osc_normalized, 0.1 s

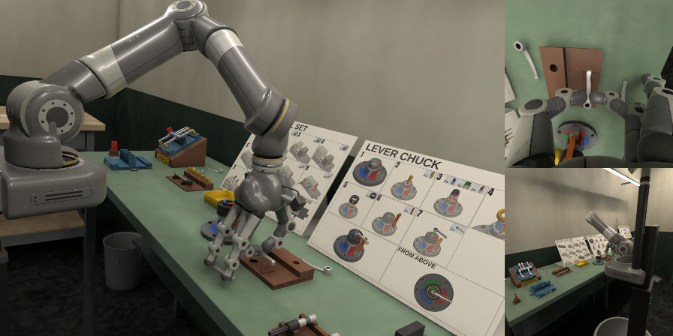R 348 -382 44, 7 -1 -100, -98 16 -7, 1, tips 0 -15 158, 30 98 175, 0 10 160, -30 101 174. Base. Camera -191 -857 390, 69 68 -24, 72 -69 12

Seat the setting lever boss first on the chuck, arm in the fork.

[0.000, 0.000, 0.000, 0.000, 0.000, 0.000, 1.00, 0.000, 0.000, 0.000, 0.000, 0.000, 0.000, 0.000, 0.000, 0.000, 0.000, -0.009, 0.007, 0.000, 0.000, 0.000]
